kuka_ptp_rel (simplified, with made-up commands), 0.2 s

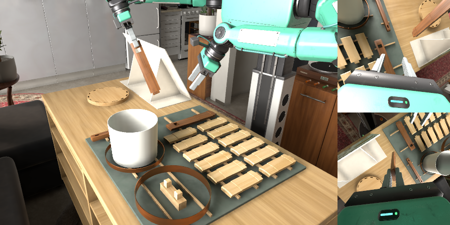R joints 91 54 -86 100 -67 88 -103, 556 -245 296, -20 34 -92, 53 83 19, 11. L joints 79 35 -95 125 -123 60 -120, 477 -3 184, 27 -46 -85, -63 -75 20, 51. Torso joints 775. Base. Camera 1166 650 541, -59 -67 -45, -75 66 0

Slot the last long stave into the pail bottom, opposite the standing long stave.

R: PTP_REL {A1 1.21, A2 2.75, A3 -1.56, A4 -0.60, A5 -1.61, A6 1.55, A7 14.56}
R: GRIP(0.0)
L: PTP_REL {A1 -0.32, A2 -3.97, A3 -0.85, A4 -4.35, A5 4.86, A6 5.81, A7 5.09}
